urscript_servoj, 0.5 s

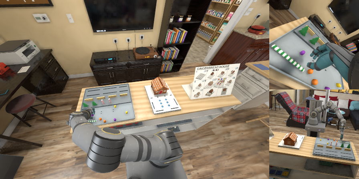R joints -93 48 -38 91 -12 39 84, 358 408 912, -1 0 -100, 99 -12 -1, 21, tips 13 22 105, 20 56 106, 5 57 105. Torso joints 586. Base. Camera 15 147 1555, 64 -11 -76, -17 -98 0
servoj([-1.6229, 0.8408, -0.6712, 1.5802, -0.2151, 0.6725, 1.4618])
rq_move(187)
set_thumb([0.013, 0.022, 0.105])
set_index([0.020, 0.056, 0.106])
set_middle([0.005, 0.057, 0.105])
set_torso([0.586])
set_base([0.000, 0.000, 0.0000])

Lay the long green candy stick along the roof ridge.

servoj([-1.6040, 1.0034, -0.6174, 1.3384, -0.1807, 0.7660, 1.5051])
